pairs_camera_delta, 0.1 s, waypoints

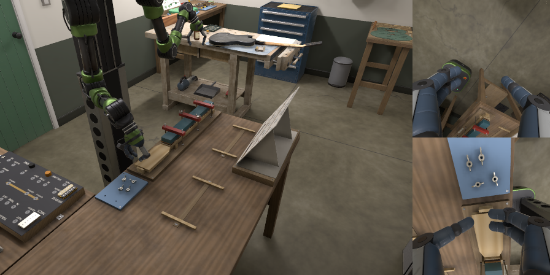R -298 96 1280, -2 82 57, -86 -31 41, 22, tips 0 -20 129, 12 19 131, -12 19 131. L -68 -660 2067, -2 82 57, 100 1 3, 71, tips 0 45 145, 12 -43 146, -12 -44 146. Base. Camera 1787, 2 -82 -57

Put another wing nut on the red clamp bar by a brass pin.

R: position x=-34 y=+48 z=-24 rotation rx=-0.7 ry=+12.0 rz=+8.7 grip=+1 thumb thumb_x=+0 thumb_y=+0 thumb_z=+0 index index_x=+0 index_y=+0 index_z=+0 middle middle_x=+0 middle_y=+0 middle_z=+0 | L: position x=+0 y=+0 z=+0 rotation rx=+0.1 ry=+0.6 rz=+0.4 grip=+1 thumb thumb_x=+0 thumb_y=+1 thumb_z=-1 index index_x=+0 index_y=+0 index_z=+0 middle middle_x=+0 middle_y=+0 middle_z=+0 | base forward=-1 left=+0 turn_left=+0.0
